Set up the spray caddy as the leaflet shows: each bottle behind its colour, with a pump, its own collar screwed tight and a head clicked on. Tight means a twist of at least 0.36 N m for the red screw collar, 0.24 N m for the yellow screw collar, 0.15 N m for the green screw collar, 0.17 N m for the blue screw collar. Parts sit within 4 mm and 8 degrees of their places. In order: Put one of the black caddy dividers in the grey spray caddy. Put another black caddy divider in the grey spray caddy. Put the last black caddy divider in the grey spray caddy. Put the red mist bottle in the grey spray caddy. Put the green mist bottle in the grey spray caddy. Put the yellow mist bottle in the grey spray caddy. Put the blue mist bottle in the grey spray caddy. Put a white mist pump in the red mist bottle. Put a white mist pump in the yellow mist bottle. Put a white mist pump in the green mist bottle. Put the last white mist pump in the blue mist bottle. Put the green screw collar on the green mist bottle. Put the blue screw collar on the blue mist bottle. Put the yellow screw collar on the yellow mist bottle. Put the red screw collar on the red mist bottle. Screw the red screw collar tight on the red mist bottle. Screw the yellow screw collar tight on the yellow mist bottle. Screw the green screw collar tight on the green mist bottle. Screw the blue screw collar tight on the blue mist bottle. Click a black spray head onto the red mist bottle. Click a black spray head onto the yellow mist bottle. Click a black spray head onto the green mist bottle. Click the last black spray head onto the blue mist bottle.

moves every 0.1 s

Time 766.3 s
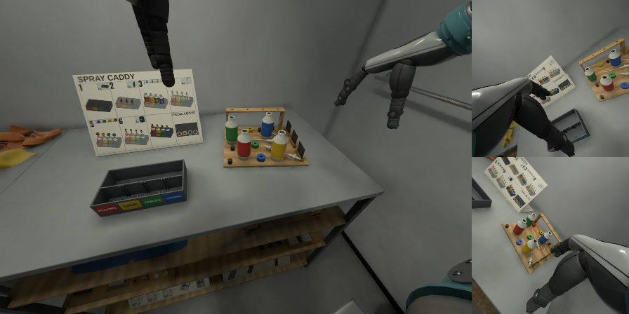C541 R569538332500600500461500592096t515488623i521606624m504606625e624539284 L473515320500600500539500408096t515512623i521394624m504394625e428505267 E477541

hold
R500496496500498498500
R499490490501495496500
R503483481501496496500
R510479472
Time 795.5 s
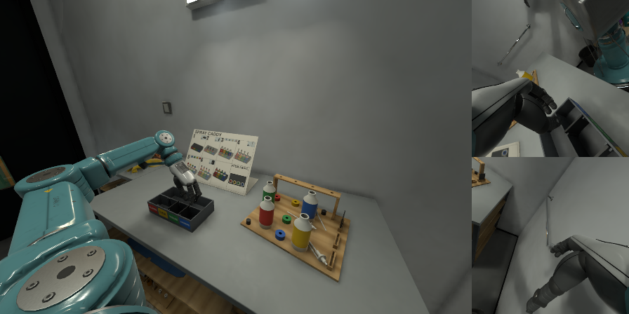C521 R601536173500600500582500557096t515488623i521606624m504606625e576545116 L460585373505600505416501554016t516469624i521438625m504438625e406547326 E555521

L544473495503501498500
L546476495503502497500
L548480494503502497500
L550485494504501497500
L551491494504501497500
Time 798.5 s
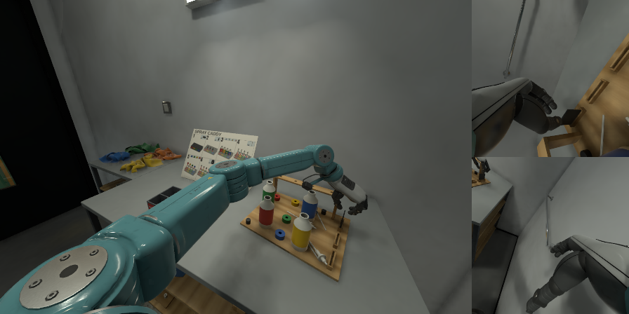C521 R601535173500600500582500557096t515488623i521606624m504606625e576545116 L592588361526591532423500563016t516469624i521438625m504437625e496551343 E555521

L500501500
L502508502499500500500
L504515504
L505518505
L505517506
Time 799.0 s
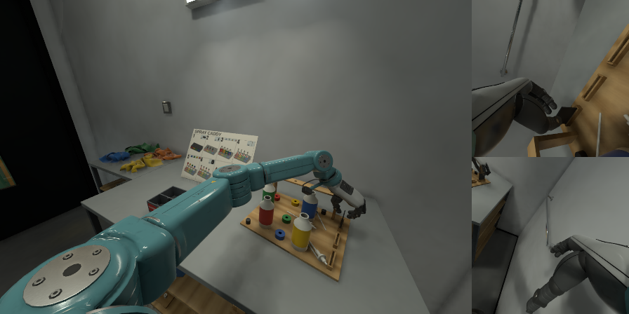C521 R601535173500600500582500557096t515488623i521606624m504606625e576545116 L594594363526591531423500563016t516469624i521438625m504437625e498553342 E555521

L504514505
L503510503
L501505501
hold
hold
Lt499498500i500502500m500503500
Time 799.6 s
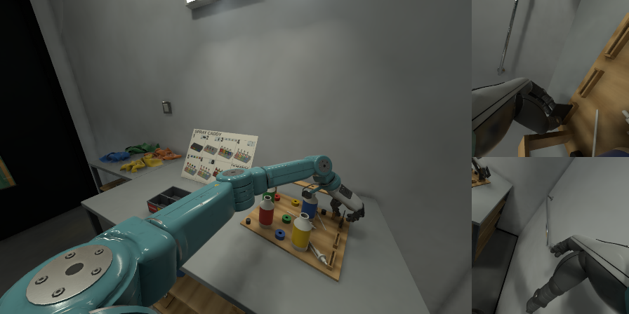C521 R601535173500600500582500557096t515488623i521606624m504606625e576545116 L595598364526591531423500563016t516469624i521438625m504438625e500556341 E555521

Lt499496500i500504500m500505500
L500500501i500504500m500505500
Lt500496500i500504500m500505500
Lt500496500i500504500m500505500
Li500504500m500505500
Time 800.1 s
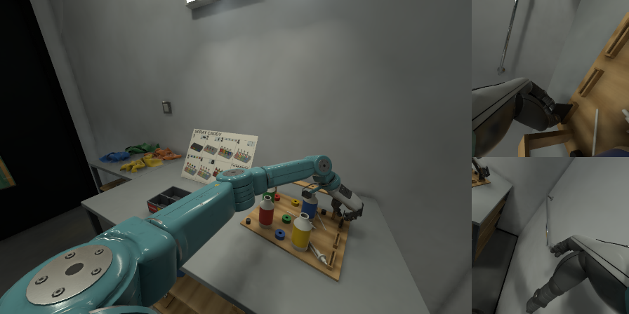C521 R601535173500600500582500557096t515488623i521606624m504606625e576545116 L595598365526591531423500563004t515464624i521444625m504445626e500556341 E555521

Lt500496500i500505500m500505500
Lt500496500i500505500
Lt500499500i500501500m500501500
Lt501495498i500502498m500502498
Lt501494497
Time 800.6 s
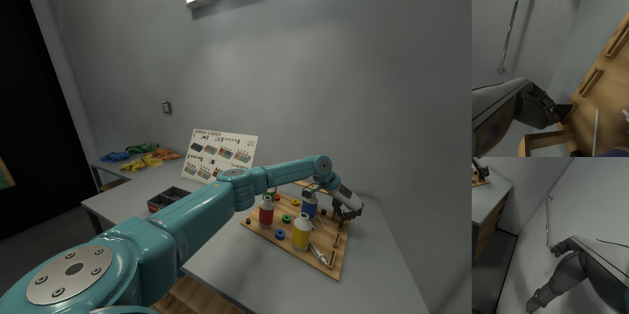C521 R601535173500600500582500557096t515488623i521606624m504606625e576545116 L595598364526591531423500563000t515462624i521447625m504447626e500556341 E555521

Lt501492498i499504499m500504499
Lm500504499
L500498499t500494499
L500487499
L499475499m501504498
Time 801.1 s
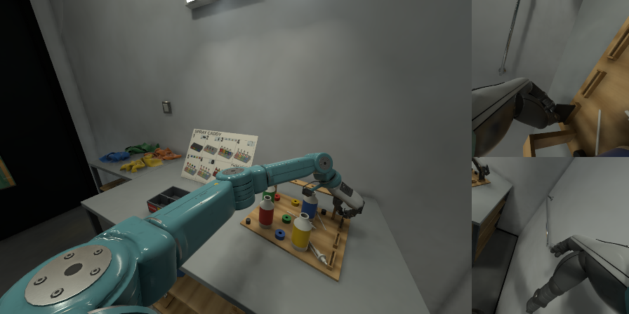C521 R601535173500600500582500557096t515488623i521606624m504606625e576544116 L595596364526591531423500563000t515462625i521447626m503448626e500555341 E555521

L497467496
L492465494e491481506
L481465497
L471466500500499501500
L463466503
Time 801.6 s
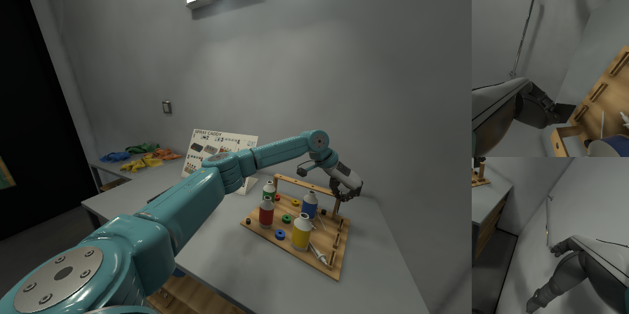C521 R601535173500600500582500557096t515488623i521606624m504606625e576545116 L585576363525591532422500563000t515462625i521447626m504448626e492546345 E555521

L458466505499498500500
L455468507
L454470507499498500500
L453474507e459491505
L450478508500499501500
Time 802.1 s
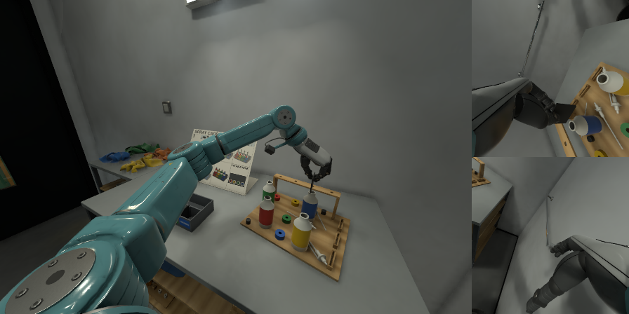C521 R601535173500600500582500557096t515488623i521606624m504606625e576545116 L560559367525591532420500560000t515462625i521447626m504448626e470541351 E555521

L448484508500498501500
L447489508
L446494508499499500500
L445497508499498500500
L445500508
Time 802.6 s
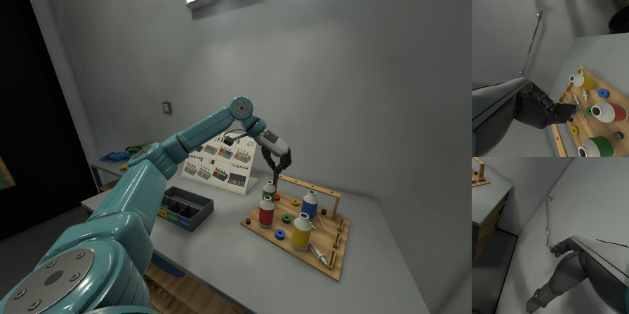C521 R601535173500600500582500557096t515488623i521606624m504606625e576545116 L531555371524591533418501557000t515462625i521447626m504448626e446542349 E555521

L445500508500499501500
L445500509500499501500
L446500509500498501500
L446500508
L446500508499498500500
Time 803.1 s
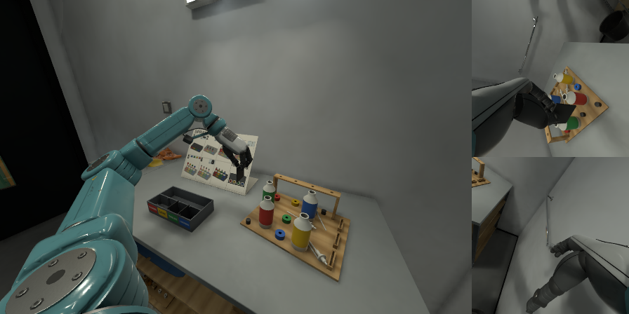C521 R601535173500600500582500557096t515488623i521606624m504606625e576545116 L504555375522591534417500555000t515462625i521447626m504448626e425545341 E555521

L445500508499498500500
L445500508500498501500
L446501508e479507484
L446504508500498501500
L447508508
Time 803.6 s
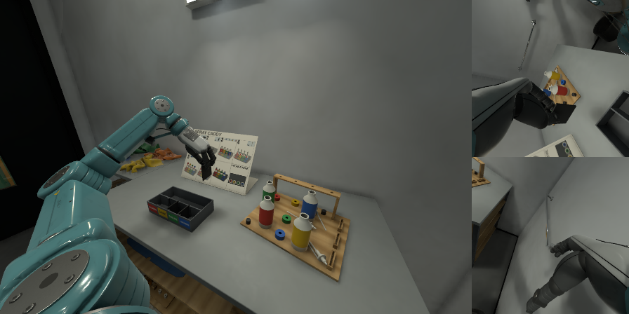C521 R601535173500600500582500557096t515488623i521606624m504606625e576545116 L471556380521591535415500552000t515462625i521447626m504448626e411548331 E555521

L447513508500498500500t500493498m500502499
L449518508500498500500
L451522507500498501500
L453527506
L455531506500498501500
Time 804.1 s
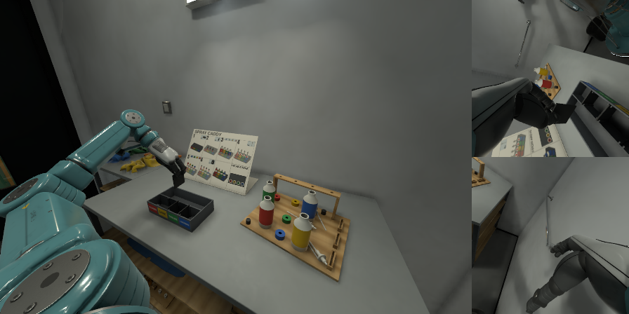C521 R601535173500600500582500557096t515488623i521606624m504606625e576545116 L445568384520591535413500550000t515462625i521447626m504448626e402551321 E555521

L457534506e492509488
L460533506500498500500e495509493
L467528505
L476520504500499501500
L487510502500499501500
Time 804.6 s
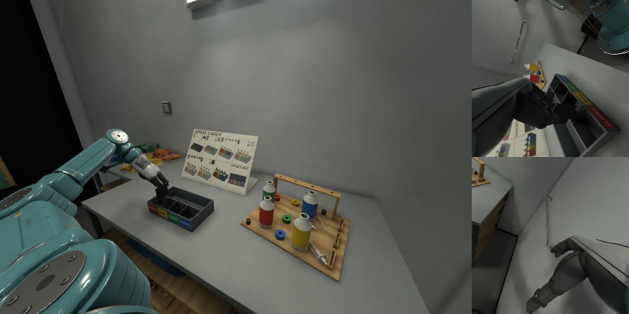C521 R601535173500600500582500557096t515488623i521606624m504606625e576545116 L427583387520591536412500548000t515462625i521447626m504448626e399555317 E555521

hold
hold
L500500500
hold
L501500501499504501500
L501501501497507501500
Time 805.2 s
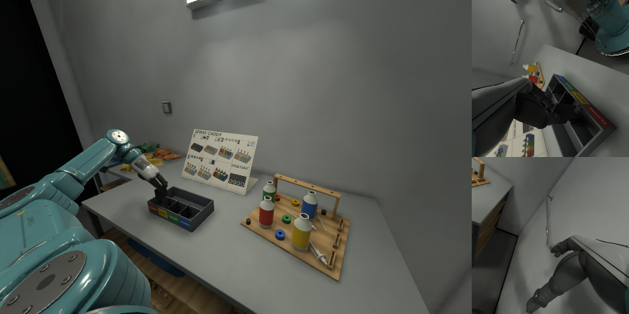C521 R601535173500600500582500557096t515488623i521606624m504606625e576545116 L427583387520592534414500551000t515462625i521447626m504448626e400554318 E555521

L502503501497506500500
L501505500499504500500
L500507500
L500510500
L500512500
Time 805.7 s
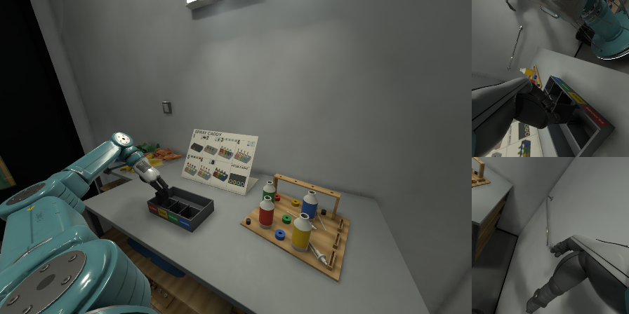C521 R601535173500600500582500557096t515488623i521606624m504606625e576545116 L427587387521593531416501555000t515462625i521447626m504448626e401554320 E555521

L500513500
L500514500
L500515500
L500516500
L500516500
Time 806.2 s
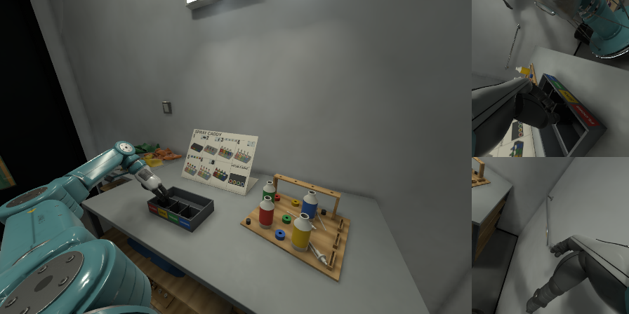C521 R601535173500600500582500557096t515488623i521606624m504606625e576545116 L427594387521593531416501555000t515462625i521447626m504448626e401556319 E555521

L500513500
L500510500
L500506500
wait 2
Lt500496499i500502500m500501500
Lt501500500i500501500m500501500
Lt500501500i500499500m500499500
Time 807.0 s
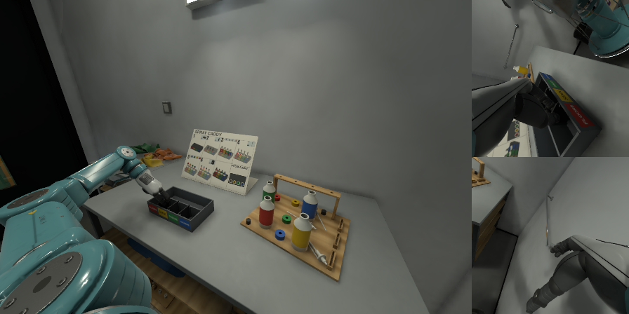C521 R601535173500600500582500557096t515488623i521606624m504606625e576545116 L427599387521593531416501555000t515462625i521447626m504448626e401557319 E555521

Lt500502500i500498500m500498500
Lt500502500i500497500m500497500
Lt500503500i500497500m500497500
Lt500507500i500492500m500491500
Lt500504499m500492499
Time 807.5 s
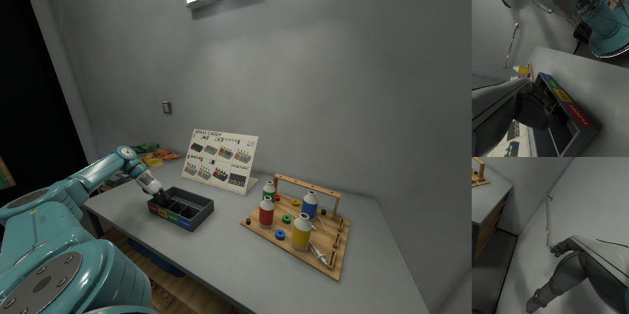C521 R601535173500600500582500557096t515488623i521606624m504606625e576545116 L427599387521593531416501555011t515467625i521441626m504441626e401557319 E555521

Lt500503500
hold
Li500500499
hold
L499495498
L497487496
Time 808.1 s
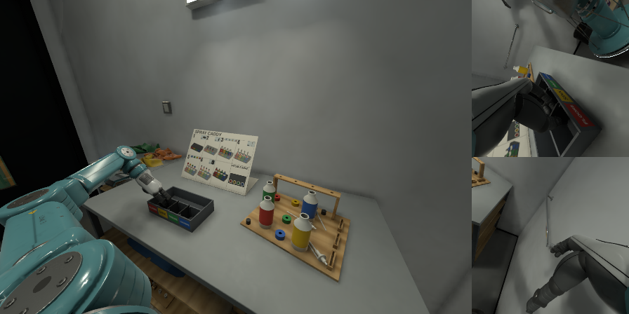C521 R601535173500600500582500557096t515488623i521606624m504606625e576545116 L427598386521593531416501555017t515469625i521438625m504437625e401557319 E555521

L495478493
L493470490
L493470489
L494477492
L497486495
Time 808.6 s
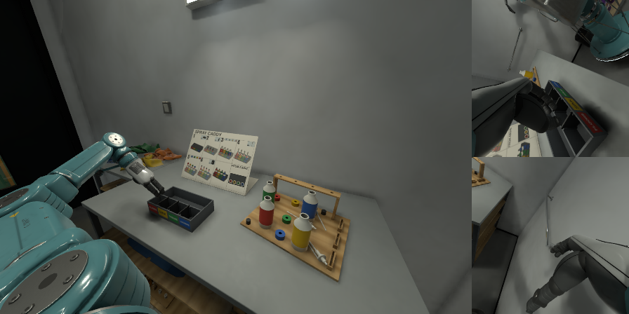C521 R601535173500600500582500557096t515488623i521606624m504606625e576545116 L424585382521593531416501555017t515469625i521438625m504437625e398554316 E555521

L499494498499500500500
hold
hold
hold
Lt500504501i501493502m500498501
Lt500517502i502480503m500487503
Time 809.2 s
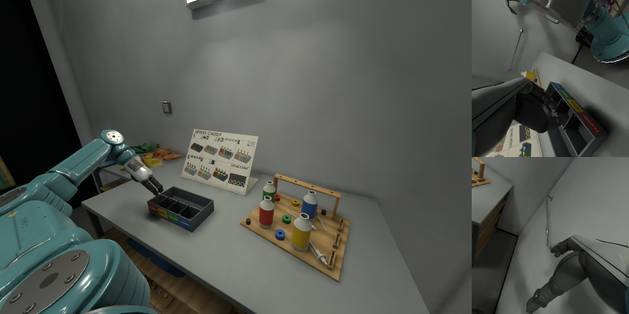C521 R601535173500600500582500557096t515488623i521606624m504606625e576545116 L423583381521593531416501555018t515470625i521437625m504437625e398554316 E555521

Lt500532501i502469502m501471503
Lt500537497i502464497m502464500
Lt500528496m502470498
Lm502482497
Lm501492498
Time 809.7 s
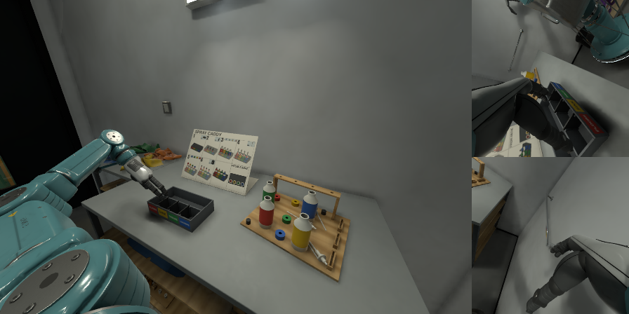C521 R601535173500600500582500557096t515488623i521606624m504606625e576545116 L423583381521593531416501555096t515510624i523396624m506396626e398554316 E555521

hold
hold
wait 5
L502500500t500497501i500501501m500501500
L513498498499496500500t500490501i500510501m500506500
L527497497497492500500t500484501i500516501m500512500
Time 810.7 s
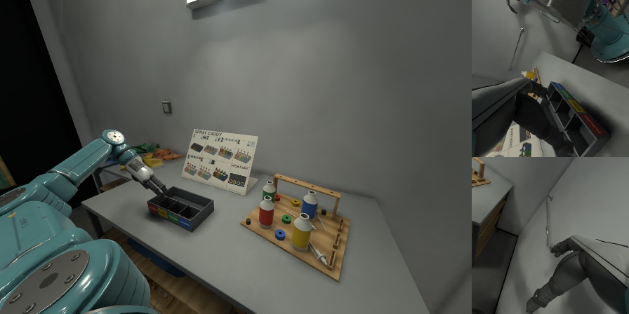C521 R601535173500600500582500557096t515488623i521606624m504606625e576545116 L425583381521593531416501554096t515511623i523395624m507394625e398554315 E555521

L540495495495489500500m500512500
L549494494495486500500t500489500i500511500m500512500
L553494494494485500500t500489500i500512500m500512500
L553494494494485500500t500486500i500512500m500512500
L553494494494485500500t500488500i500511500m500512500
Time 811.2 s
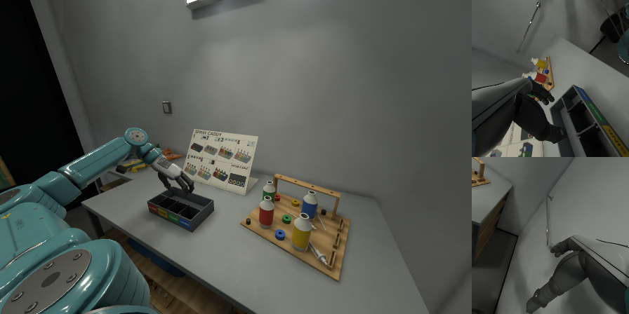C521 R601535173500600500582500557096t515488623i521606624m504606625e576545116 L451580378512596525405504530056t515488625i523419625m506415625e397553314 E555521

L554494494494485499500t500497500i500505500m500511500
L554493494495485499500t500498500i500504500m500505500
L554493494495485500500t500501500i500501500m500500499
L553494494494485500500t501496500i500503500m500501500
L553494494494485499500t500499500i501500500m500502500
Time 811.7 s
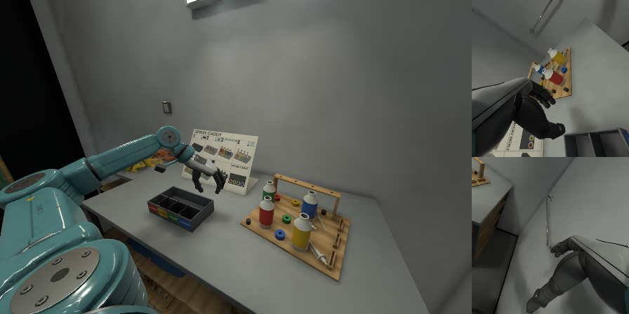C521 R601535173500600500582500557096t515488623i521606624m504606625e576545116 L479577374505598517400505501043t515483625i523426625m506423625e403548323 E555521

L553494494495485499500t500498500i500501500m500501500
L553494494495485500500i500499500m500501500
L553494494494485500500m500501500
L553494494494485500500
L553494494494485500500
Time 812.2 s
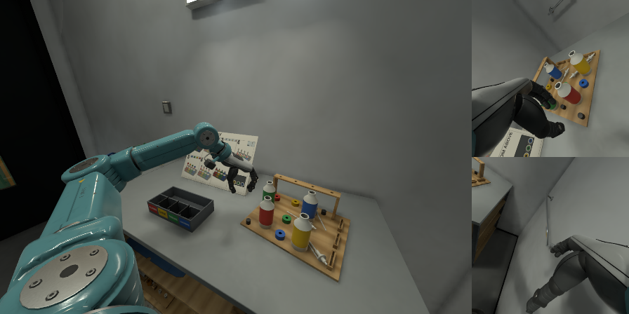C521 R601535173500600500582500557096t515488623i521606624m504606625e576545116 L508574370501600507404503473040t515481625i524426625m506425625e420546338 E555521

L550494494495485500500
L541495496496487499500
L530496497497491499500
L516498498
L505499499500499500500
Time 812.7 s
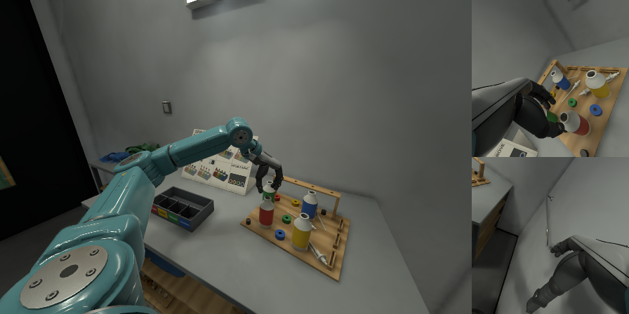C521 R601535173500600500582500557096t515488623i521606624m504606625e576545116 L527571368500600500411500455040t515481625i524426625m506426625e438547347 E555521

hold
hold
L500509500500500500500
L500517500
L500520500
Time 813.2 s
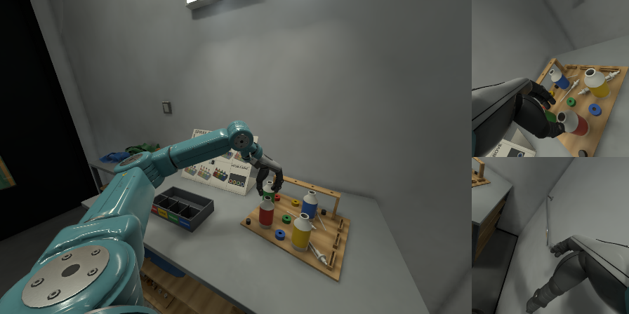C521 R601535173500600500582500557096t515488623i521606624m504606625e576545116 L528575368500600500411500455040t515481625i524426625m506426625e437548347 E555521

L500519500
L500516500
L500511500
L500506500
hold
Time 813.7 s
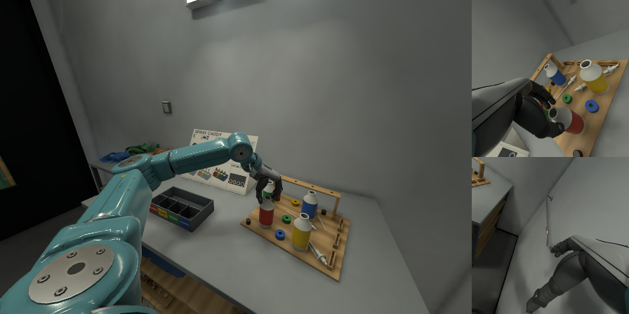C521 R601535173500600500582500557096t515488623i521606624m504606625e576545116 L528582368500600500411500455040t515481625i524426625m506426625e436549346 E555521

hold
Lt500497500i500503500m500502500
Lt500495500i500505500m500505500
Lt500495500
Lt500495500i500505500m500505500
Lt500495500i500505500m500505500
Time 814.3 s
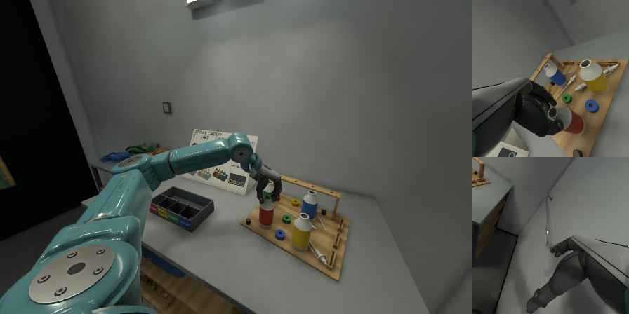C521 R601535173500600500582500557096t515488623i521606624m504606625e576545116 L528582368500600500411500455030t515476625i524431625m506431625e436549346 E555521

Lt500495500i500505500m500505500
Lt500495500i500505500m500505500
Lt500495500i500505500m500505500
Lt500498500i500505500m500505500
Lt500500499i500500499m500505500
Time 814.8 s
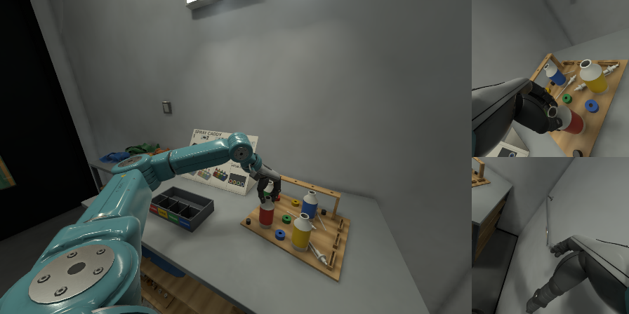C521 R601535173500600500582500557096t515488623i521606624m504606625e576545116 L528582368500600500411500455019t515472625i524437626m506437625e436549346 E555521

Lt500494498i500502499m500501499
Lt501487496i499504498m500502498
Lt502483495i499507498m500504497
Lt501487497i499506499m500505498
hold
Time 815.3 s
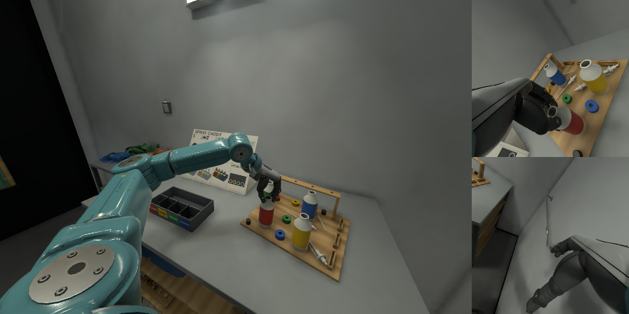C521 R601535173500600500582500557096t515488623i521606624m504606625e576545116 L528582368500600500411500455017t515470624i524437625m507437625e436549346 E555521

hold
Lt502488497i499507498m499506498
hold
hold
L497488501t502487497
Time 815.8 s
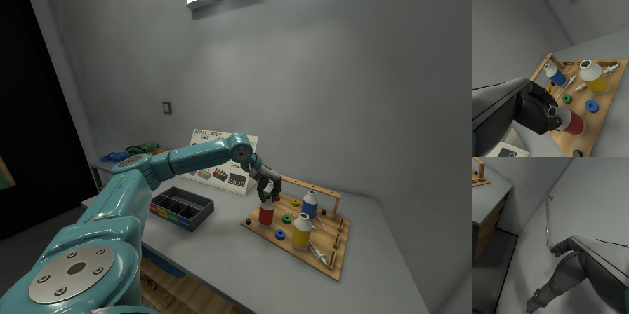C521 R601535173500600500582500557096t515488623i521606624m504606625e576545116 L528582368500600500411500455017t515470624i524437626m506437625e436549346 E555521

L491477502
L476473505t502486496
L461476508i498508498m500506498
L452480510
L449484511
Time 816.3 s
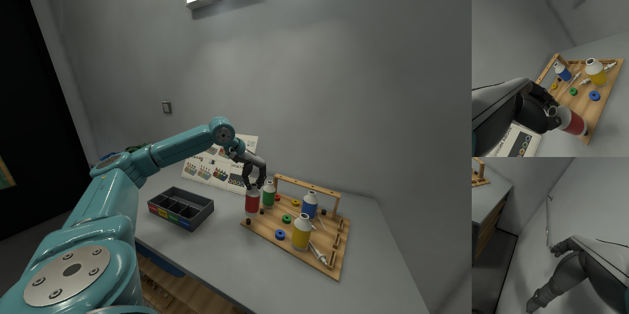C521 R601535173500600500582500557096t515488623i521606624m504606625e576545116 L512570371500600500411500455016t515469624i524437626m506438625e425546342 E555521

L448488511t502485496i498509497m500507497e467499479
L447492511e470503478
L446495511e472504477
L446497511t502485495i499509497
L447497511
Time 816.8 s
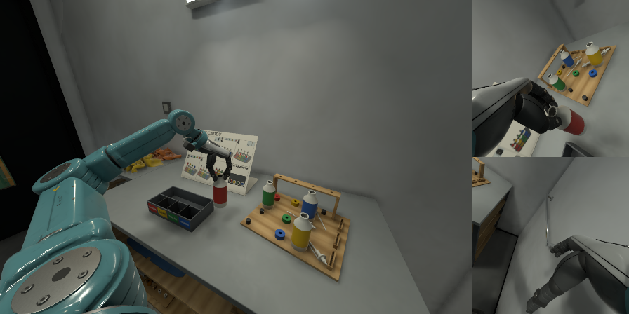C521 R601535173500600500582500557096t515488623i521606624m504606625e576545116 L483565377500600500411501455016t515469625i524437626m506438625e408547329 E555521

L447497512
L447497512
L447497511
L447497511e492503490
L447496511e495505493
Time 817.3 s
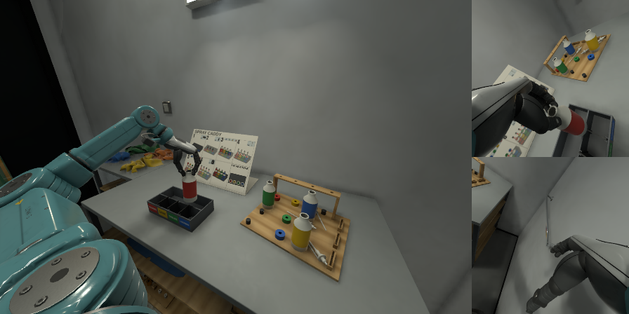C521 R601535173500600500582500557096t515488623i521606624m504606625e576545116 L454564383501600500411501455016t515469624i524437625m506438625e401548320 E555521

L446496512
L447495512
L448494511
L451495511
L465506508
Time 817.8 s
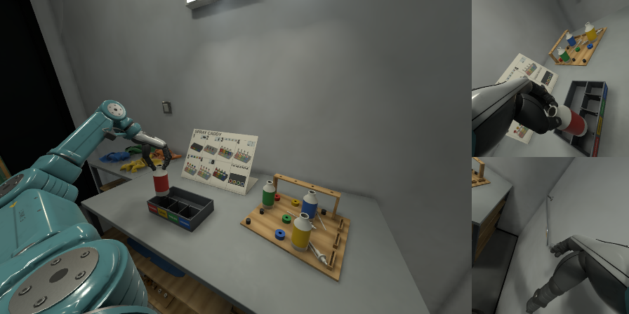C521 R601535173500600500582500557096t515488623i521606624m504606625e576545116 L426561389501600500411501455016t515469624i524438625m506438625e401547320 E555521

L481515504
L493512502
hold
hold
L500500500
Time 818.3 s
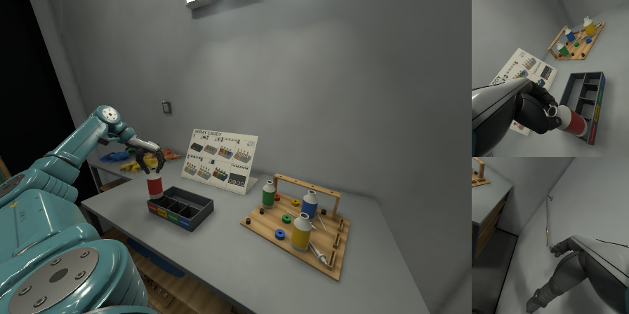C521 R601535173500600500582500557096t515488623i521606624m504606625e576545116 L421566390500600500411500455016t515469624i524438625m506438625e400547319 E555521

hold
L499500499502500498500
L499501499504500497500
L499505499503500497500
L499508500
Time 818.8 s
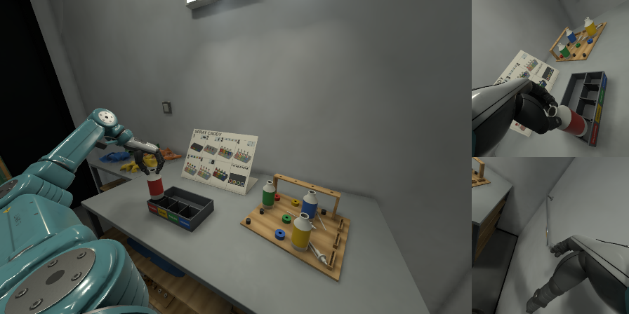C521 R601535173500600500582500557096t515488623i521606624m504606625e576545116 L420567390503600504411505455016t515469624i524438625m506438625e399549317 E555521

L500510500
L500511500
L500516500
L500521500
L500523500
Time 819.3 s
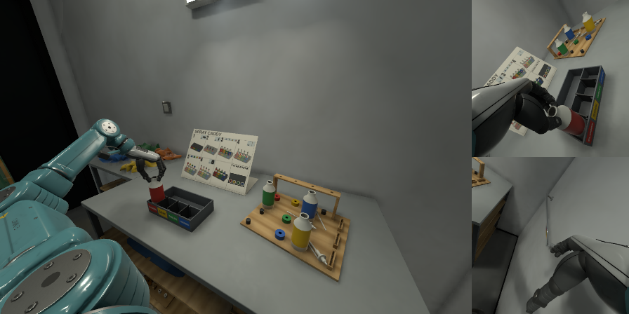C521 R601535173500600500582500557096t515488623i521606624m504606625e576545116 L420576390504600504411505455016t515469624i524438625m506438625e398552315 E555521

L499522500
L500518500
L500512500
L500506499
hold
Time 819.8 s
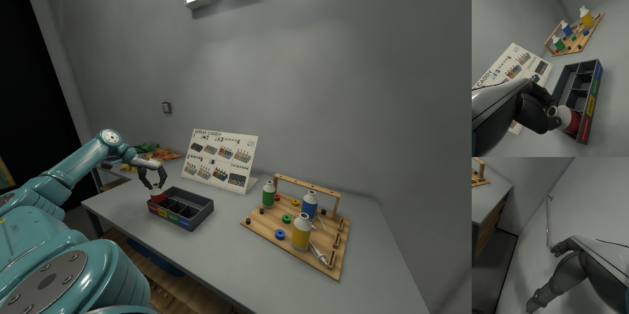C521 R601535173500600500582500557096t515488623i521606624m504606625e576545116 L420583390504600504411505455016t515469624i524438625m506438625e397555313 E555521

L500501500
hold
Lt502489497i498507498m500505498
Lt501496499i499502499m500502499
Lt500501500i500499500m500499500
Lt500501500i500499500m500498500
Lt500502500i500498500m500498500
Lt500502500i500498500m500497500
Lt500505500i500494500m500494500
Lt500509500i500490500m500490500
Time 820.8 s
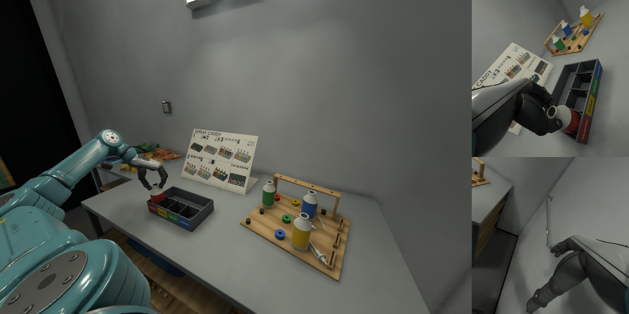C521 R601535173500600500582500557096t515488623i521606624m504606625e576545116 L420583390504600504411505455026t515474624i524432625m506433625e397555313 E555521

hold
Li500495500
hold
hold
L500498500
L501487500
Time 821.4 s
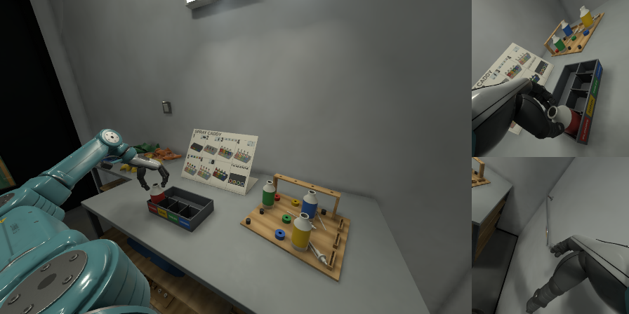C521 R601535173500600500582500557096t515488623i521606624m504606625e576545116 L420582390504600504411505455040t515481624i524426625m506426625e397555313 E555521

L506477500
L523480501
L541488502
L551494503499500501500
L554497502e508500512
